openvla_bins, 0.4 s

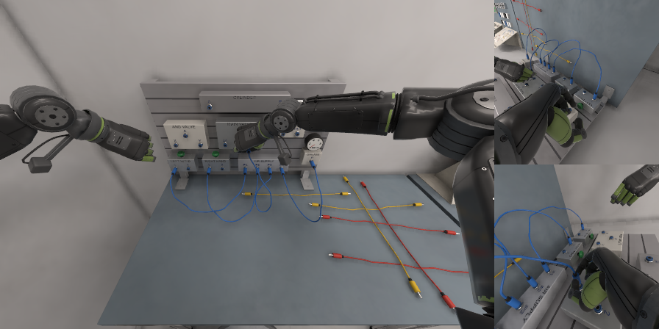R 4 -51 590, 5 19 98, -99 15 2, 2, tips 18 34 106, 19 57 108, 6 45 64, -10 43 56, -22 41 52. L -327 -40 502, -29 0 96, -86 -43 -27, 13, tips 18 -27 107, 17 -67 108, 6 -44 75, -10 -40 66, -21 -39 60. Base. Head 0 40. Camera 1439, 0 -76 -65

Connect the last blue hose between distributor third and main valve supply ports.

128 126 130 128 128 128 0 128 128 128 128 128 128 128 128 128 128 128 128 128 128 128 128 128 128 128 128 128 36 128 128 128 128 128 128 128 128 128 128 128 128 128 128 128 128 128 128 128 128
